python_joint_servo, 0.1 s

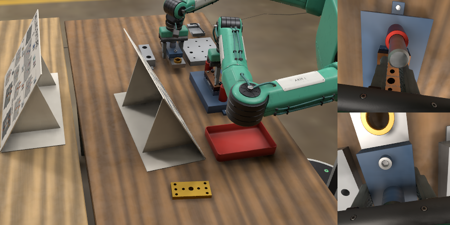R joints 91 26 -96 76 -88 84 -64, 701 -142 28, 0 0 -100, 92 39 0, 56. L joints 87 35 -82 117 90 -96 11, 490 100 89, 1 0 -100, 94 33 1, 20. Torso joints 532. Camera 508 1461 958, 9 -79 -61, -99 -16 5
right.servo_j([1.584, 0.458, -1.674, 1.320, -1.541, 1.471, -1.115])
right.gripper.move(0.056)
left.servo_j([1.524, 0.607, -1.437, 2.040, 1.571, -1.680, 0.197])
left.gripper.move(0.020)
torso.move(0.532)

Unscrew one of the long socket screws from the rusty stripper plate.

right.servo_j([1.586, 0.461, -1.664, 1.326, -1.544, 1.479, -1.111])
right.gripper.move(0.046)
left.servo_j([1.539, 0.612, -1.464, 2.044, 1.579, -1.656, -0.309])
torso.move(0.535)
